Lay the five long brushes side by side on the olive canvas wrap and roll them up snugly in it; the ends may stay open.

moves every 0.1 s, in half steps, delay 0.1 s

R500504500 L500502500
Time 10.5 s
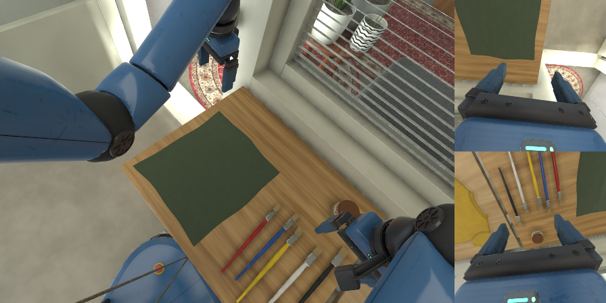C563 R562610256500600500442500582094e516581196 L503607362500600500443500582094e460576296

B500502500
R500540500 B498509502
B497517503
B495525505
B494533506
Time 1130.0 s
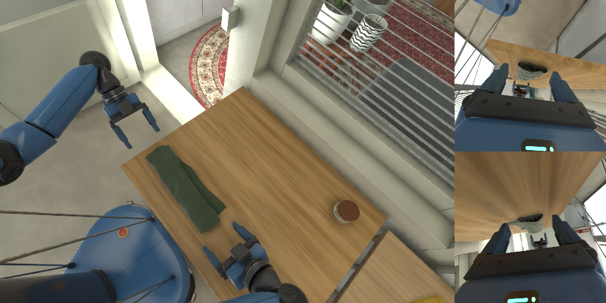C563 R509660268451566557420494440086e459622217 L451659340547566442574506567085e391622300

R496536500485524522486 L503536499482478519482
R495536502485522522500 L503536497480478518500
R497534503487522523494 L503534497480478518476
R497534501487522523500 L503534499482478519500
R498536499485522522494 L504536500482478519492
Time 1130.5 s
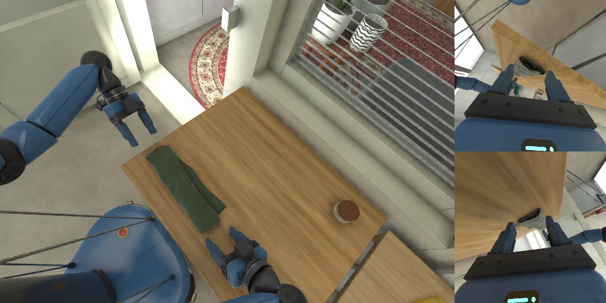C563 R508659268450564559413469461062e459622217 L452658340548564440555531578061e391622301

R497536501485522522500 L503536499480478518500
R497536503487520523494 L503534499480478518494
R496536500487520523500 L503534499482478519500
R496536500486520520496 L503536497483480517496
R497540503486520520500 L504538495481482516500
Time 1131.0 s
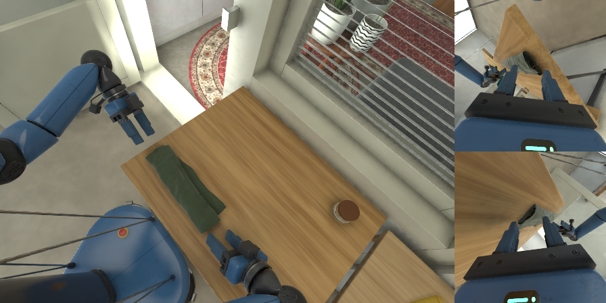C563 R507658268449561561417447484046e459622217 L452656339549562439531553579046e391622301

R496544505487518521497 L507542494481482516496
R494546504488518519500 L509542493483482515500
R494546504488518519496 L509542493483482515497
R492546503487518521500 L507544494483482517500
R491546505487516521496 L507544494483484517496
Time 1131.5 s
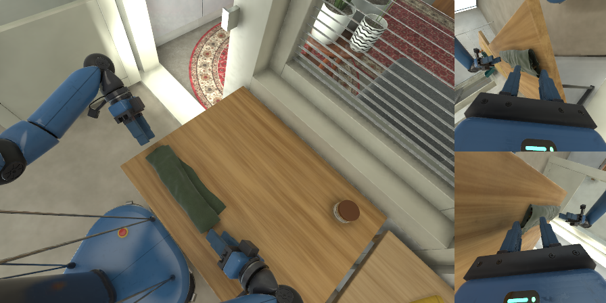C563 R505659269449559562428431505039e458622216 L455657338551559438508569572039e391622301

R491546505488516519500 L509542493483484515500
R494546504488518519496 L509542493483482515496
R494546504487518521500 L507542492483482517500
R494544504487516521497 L507542492483484517497
R494544504487516521500 L507542492483484517500
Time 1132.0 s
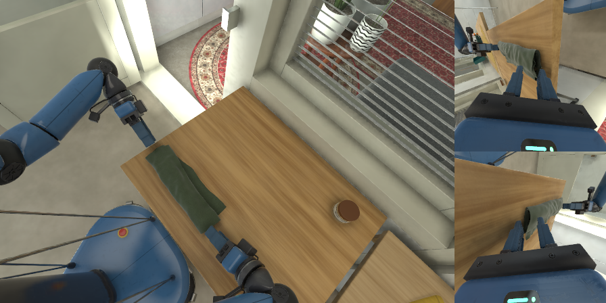C563 R503661271447556564445420525028e457622216 L457658336552557436485579559028e391622301

R494544504487516521496 L507544492481484516496
R491546505487516521500 L507544492481484516500
R494546504488514519500 L509542495483484515500
R497544503491510512500 L506540496
L501540498497498503500
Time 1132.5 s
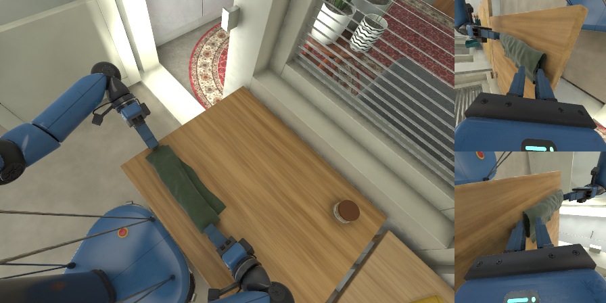C563 R501662272446554565465416541024e457622216 L459659334553554435466584542024e391622301

hold
hold
L499540497504502495500
L496542494507506492500
L495542491507506492500
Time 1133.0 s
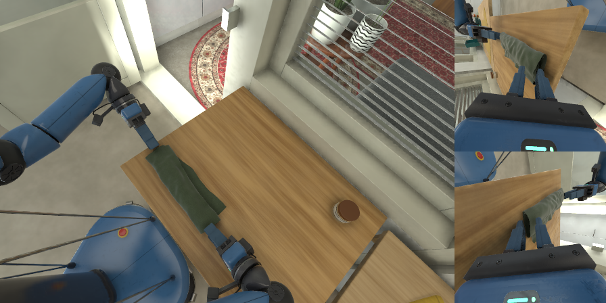C563 R501662272447554565466416542024e457622216 L459659334553554435467584543024e391622301

L497542492505506493500
L496542494505506493500
L496542494507506492500
L495542491507506492500
L495542491506508491500
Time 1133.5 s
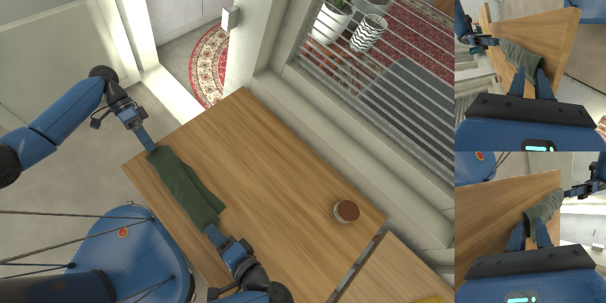C563 R501662272447554565466416542024e457622216 L457660332553554435476583550024e390622299

L495542491506508491500
L497544492507506494500
L498544493504504495500
L500542496
L500542496501500498500
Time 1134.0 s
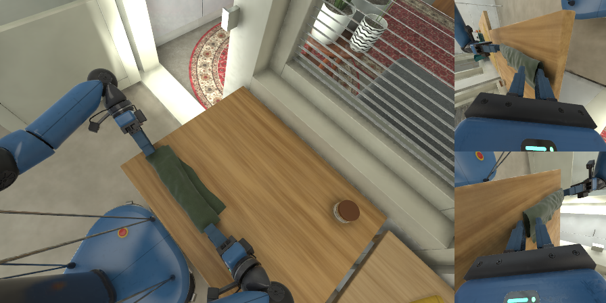C563 R501662272447554565466416542024e457622216 L457661330553554435484582555024e389622297

L501542496503500499500
L501540496
L501540496
L504540495
L504540495
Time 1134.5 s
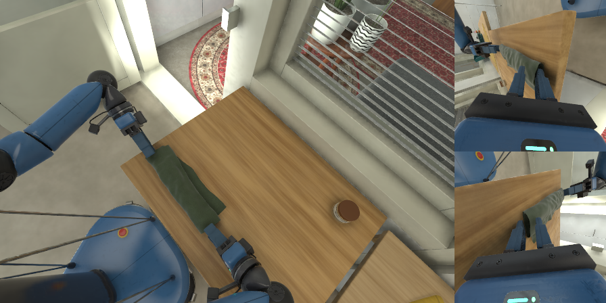C563 R501662272447554565466416542024e457622216 L457661329553555435485581556024e389622296

hold
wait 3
L501538498
L501536498
L501536498
L501536498
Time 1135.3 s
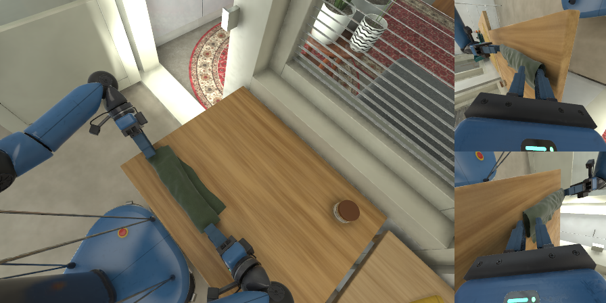C563 R501662272447554565466416542024e457622216 L457661328553555435485581556024e388622296

L503536497
L503536497
L501538496
L501538496
L503536497
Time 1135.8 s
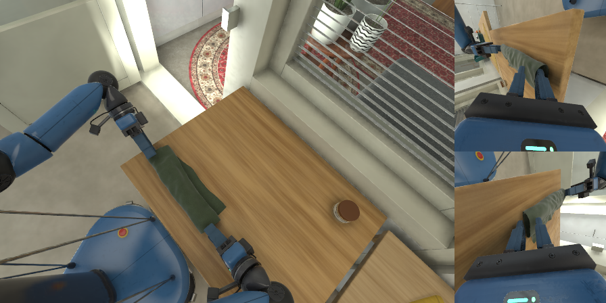C563 R501662272447554565466416542024e457622216 L458660327553555435485581556024e388622295

L503536497497500501500
L503536497
L503536497499498502500
hold
L500540500500500500500
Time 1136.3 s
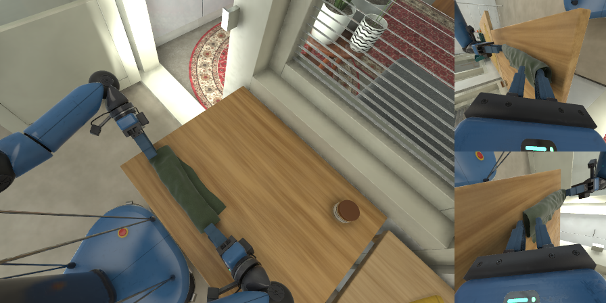C563 R501662272447554565466416542024e457622216 L459659326553554435484582555024e388622295

hold
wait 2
L501538498
L504536495
L504536495
L502538494500500500492
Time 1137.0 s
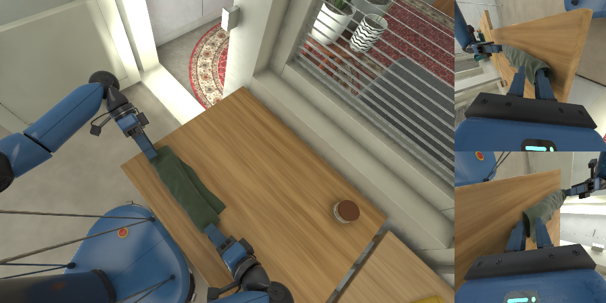C563 R501662272447554565466416542024e457622216 L459659326553554435483582555024e388622295

L501542498
L499544502500500500485
L498546506
L498548506500500500486
L498548506
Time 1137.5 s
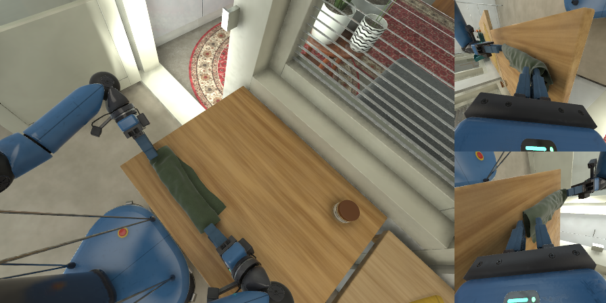C563 R501662272447554565466416542024e457622216 L459660326553554435483582555008e388622295

L498546506
hold
hold
L500540500
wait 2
L497538501
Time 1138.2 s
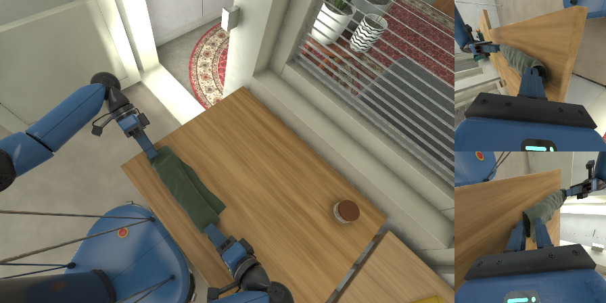C563 R501662272447554565466416542024e457622216 L459661327553554435483582555001e388622296

L495538502
L493538502
L493538502
L493538502
L492538499
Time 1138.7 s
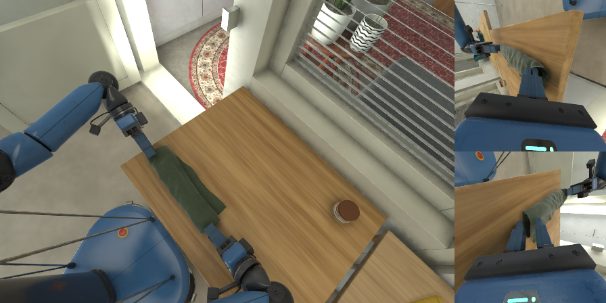C563 R501662272447554565466416542024e457622216 L458661328553554435483582555001e388622296

L493540497501502498500
L493540497
L493540497503502497500
L491542496503502497500
L491542496501502496500
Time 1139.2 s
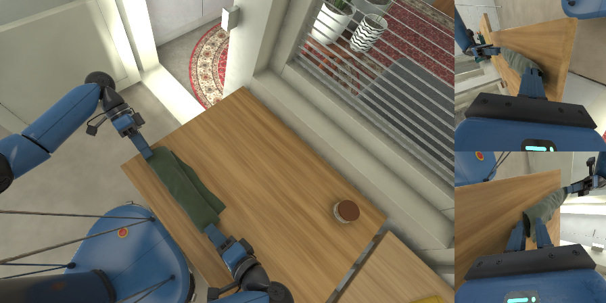C563 R501662272447554565466416542024e457622216 L456661327553554435486581557001e388622294

L492540499501504496500
L493540497503504497500
L493542497
L493542495503502497500
L493542495
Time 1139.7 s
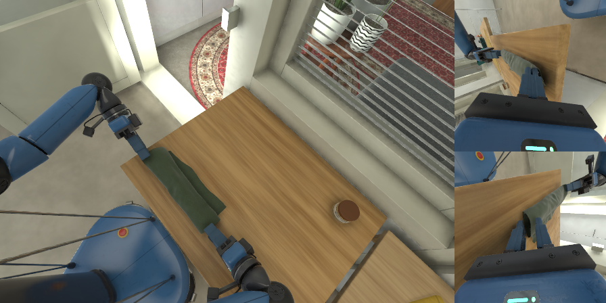C563 R501662272447554565466416542024e457622216 L453661326553554435489580558001e387622293

L496540499501502498500
hold
L500540500
hold
hold
L498540499
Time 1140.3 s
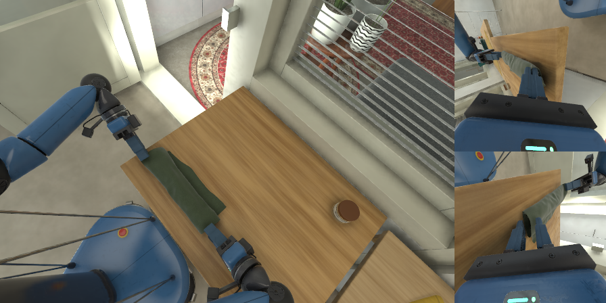C563 R501662272447554565466416542024e457622216 L453661326553554435491580559001e387622292

L496542499503502499500
L494544498503502497500
L497544497
L497542497501502498500
L497542497503502499514
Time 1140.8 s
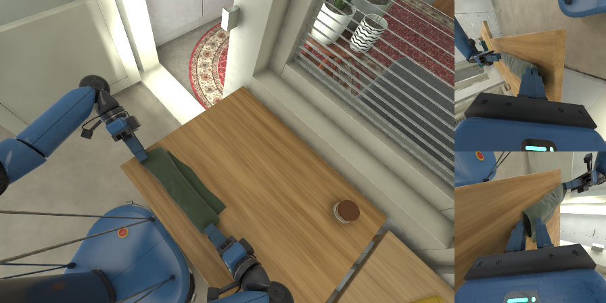C563 R501662272447554565466416542024e457622216 L452662325553554435493580560001e387621292

L497540497503502499507
L500536496500500500512
L500534494
L500534494500500500507
hold
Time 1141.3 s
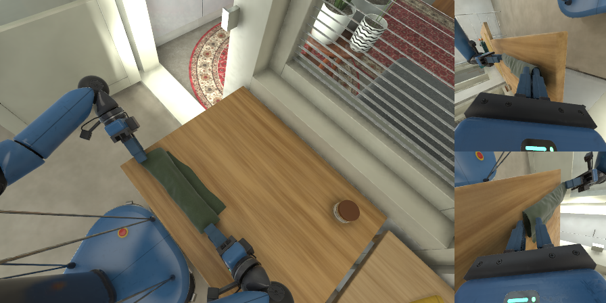C563 R501662272447554565466416542024e457622216 L452662324553554435493579561011e386621291

L498538499
L496538505497498501500
L494538509497496503503
L496538509496496505500
L497536507496496505500
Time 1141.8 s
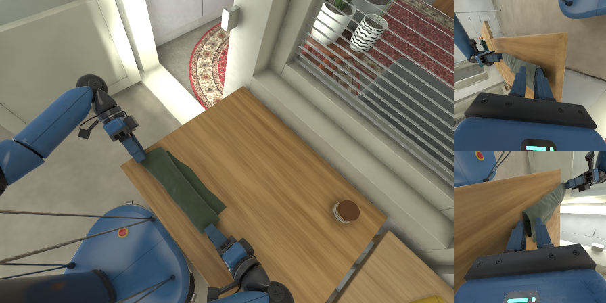C563 R501662272447554565466416542024e457622216 L451661325553554435491580559021e386621291

L497536507496496505500
L496536509496496505500
L501538509495496507500
L506538511492494510505
L511540511492492510500
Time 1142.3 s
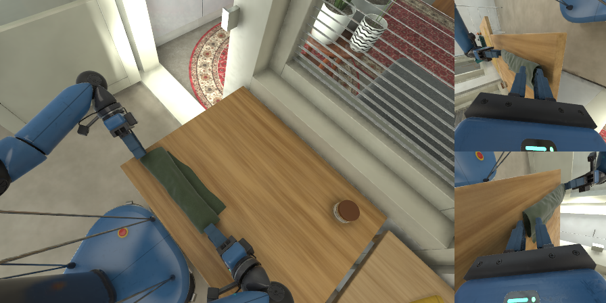C563 R501662272447554565466416542024e457622216 L451660327553554435484582555021e387622292

L511540511492492510503
L509538510492492510500
L511538511492492510500
L511540511492492510500
L509540510494492509500
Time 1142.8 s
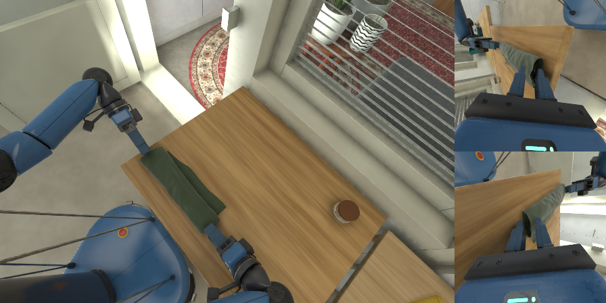C563 R501662272447554565466416542024e457622216 L454660330553554435472584547024e389622296

L506538507496494505500
hold
L500540500500500500500
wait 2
R497540501 L501542498
R495542502 L502544494499498502500
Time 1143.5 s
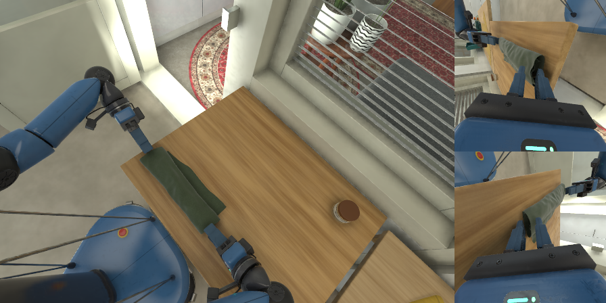C563 R501662272447554565466416542024e457622216 L455660331553554435468584544024e389622297

R494544504 L501544492
R494544504 L501544492499498502500
R494542504 L503544493497498501500
R496540505 L503546493497498501500
R496538505 L506546491
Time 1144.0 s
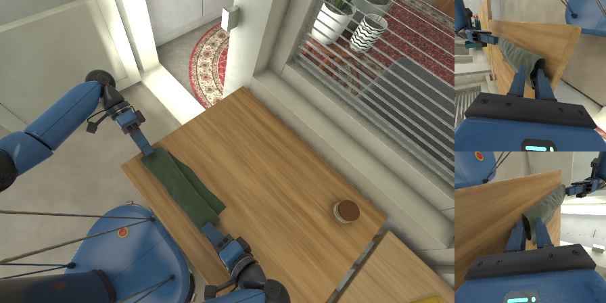C563 R500663273447554565466416542024e456622216 L455662329554554435466584542024e389622296

R496538505 L506544491
R496540505 L503542493
R495540507 L503540493
R493540506 L504538495
R493540506 L503538497
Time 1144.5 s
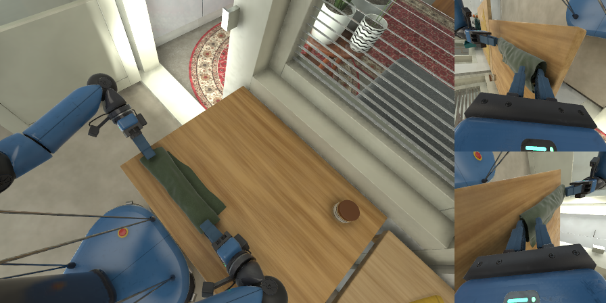C563 R499663275447554565466416542024e455622216 L457663327554554435465584542024e388622295

R495540507 L503538497
R496540505 L503540497
R496540505 L503540497
R496540505 L502538494
R497540503
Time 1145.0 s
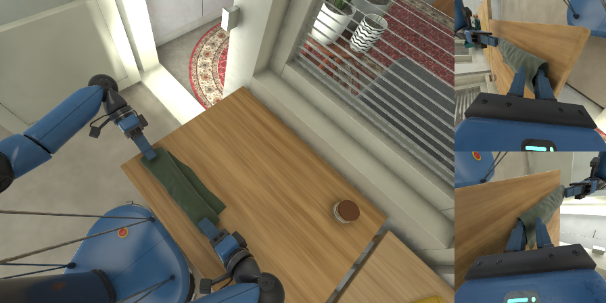C563 R497663277447554565466416542024e454622215 L457662326554554435466584542024e388622295

hold
hold
hold
R499538502 L502538501
R499536502 L502536501
R501534503 L502534501
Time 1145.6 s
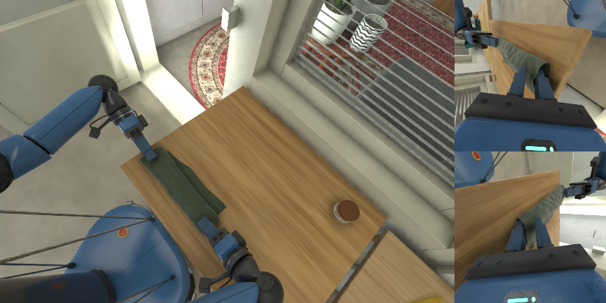C563 R497663277447554565466416542024e454622215 L458662326554554435466584542024e388622295

R502534501 L503534499
R500534500 L504536500
R499536502 L503538497
R499538504 L501538496
R499538502 L501538496
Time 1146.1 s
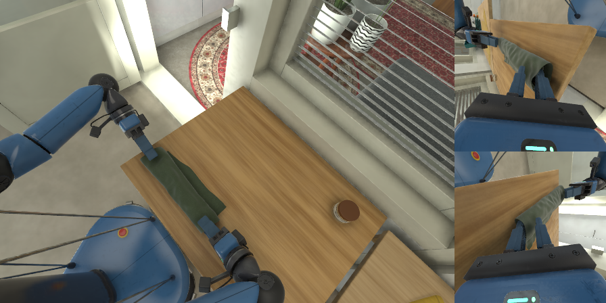C563 R497662277447554565466416542024e454622215 L458661326554554435466584542024e388622295

hold
hold
hold
hold
R500540500500500500494 L497540501500500500494
R501540498500500500488 L497540501500500500488
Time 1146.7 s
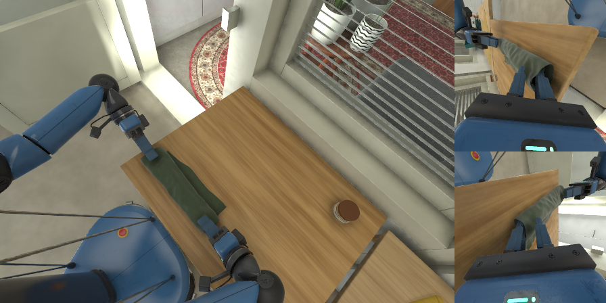C563 R497662278447554565466416542024e454622215 L459661326554554435466584542024e387622295

R501540496 L497542501
R501540496500500500488 L497542501500500500484
R503542497 L497542503
L497544503500500500488
R501542498 L499546502
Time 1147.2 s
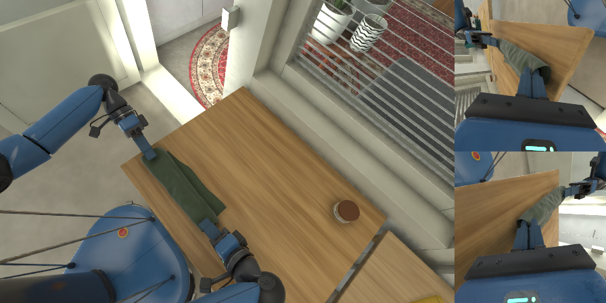C563 R498662277447554565466416542007e454622215 L458662326554554435466584542002e388622295

R501544496 L499544502
L499542502
hold
hold
hold
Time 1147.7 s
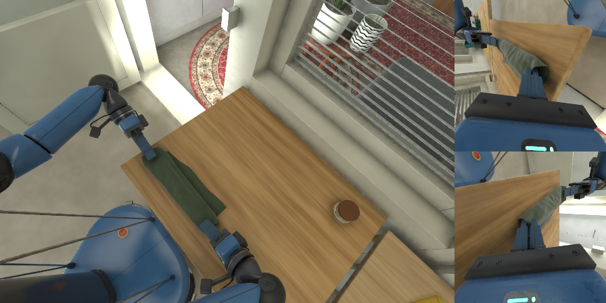C563 R498663276447554565466416542007e455622215 L458662326554554435466584542002e388622295

hold
hold
hold
hold
hold
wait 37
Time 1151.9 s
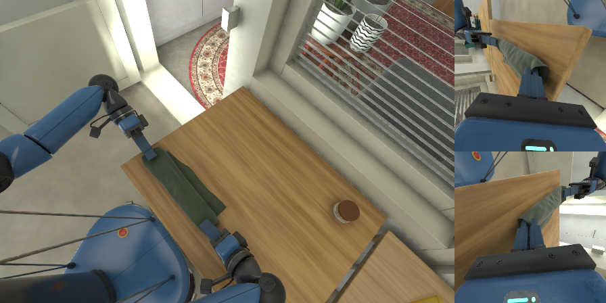C563 R498663276447554565466416542007e455622215 L458662326554554435466584542002e388622295

hold
hold
hold
hold
hold
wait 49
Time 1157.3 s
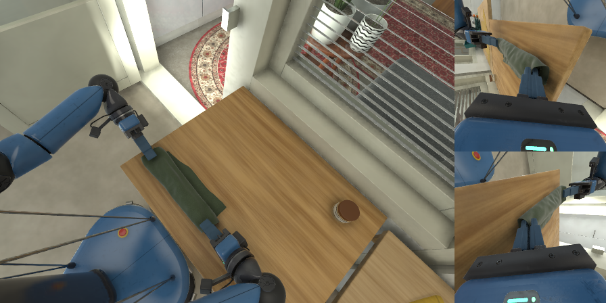C563 R498663276447554565466416542007e455622215 L458662326554554435466584542002e388622295

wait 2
R502538501 L499538502
R503536499 L499536502
R503534499 L499534502
R503534499 L499534504
R503534499 L499534504
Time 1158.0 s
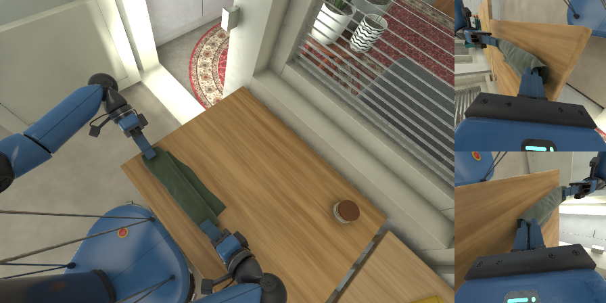C563 R498662276447554565466416542007e455622215 L457662327554554435466584542002e388622295

R503534499 L501534503
L501534503
R502536501 L500534504
R502534501 L500534504
R501534498 L501534503
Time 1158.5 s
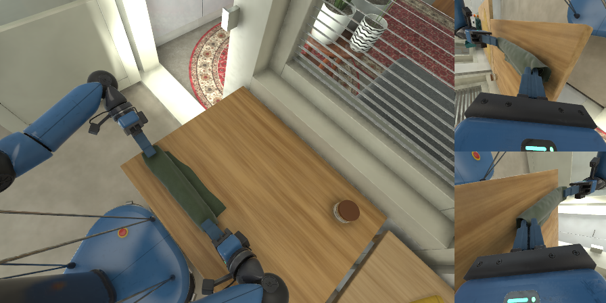C563 R499661276447554565466416542007e455622215 L458660328554554435466584542002e388622296

R501534498 L499534502
R502534501 L499534502
R502536501
hold
hold
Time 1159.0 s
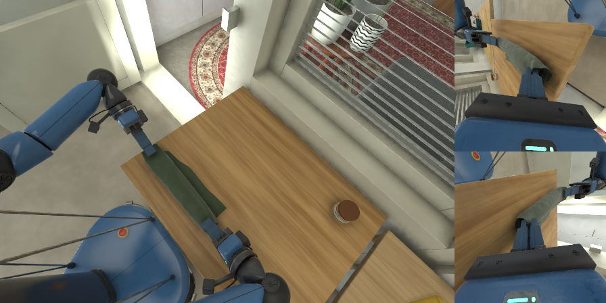C563 R499659276447554565466416542007e455622215 L458659328554554435466584542002e388622296

R500536500 L500536500
R502534501 L500534500
R502532501 L500532500
R502532501 L502532501
R502534501 L501534503
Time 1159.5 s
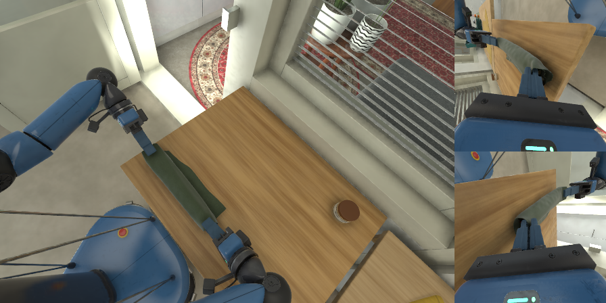C563 R499658277447554565466416542007e455622216 L458658328554554435466584542002e388622296

R502534501 L501534503
R502534501 L502532501
R500534500 L502532501
R500534500 L502534501
R502534501 L502534501
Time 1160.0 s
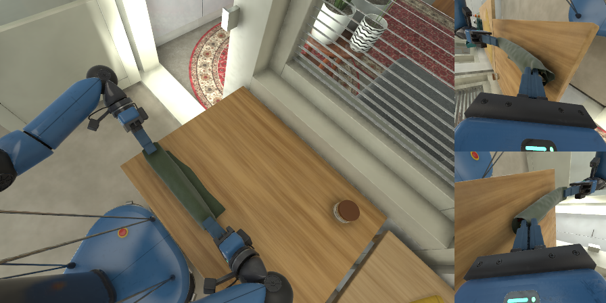C563 R499657277447554565466416542007e456622216 L459656328554554435466584542002e388622296

R502534501 L500534500
R502534501 L500534500
hold
hold
hold
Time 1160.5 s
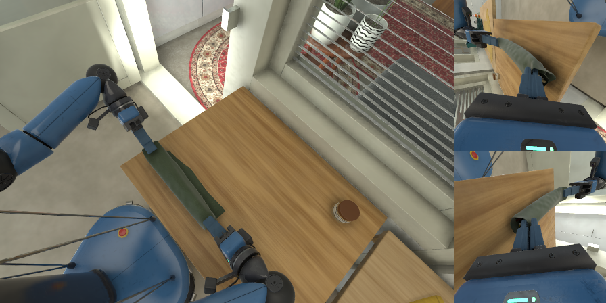C563 R500656277447554565466416542007e456622216 L459655328554554435466584542002e388622296

hold
R500536500 L499536502
R500534500 L499534502
R500532500 L499534502
R500532500 L499534502
R502534501 L499534502
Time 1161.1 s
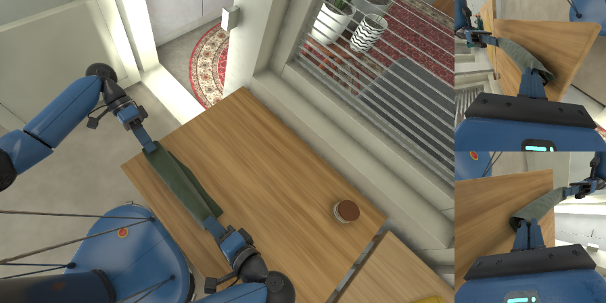C563 R500655277447554565466416542007e456622216 L459654329554554435466584542002e389622296

R502534501 L499534502
R502534501 L501534503
R502534501 L502534501
R502534501 L500534500
R501534498 L499534502
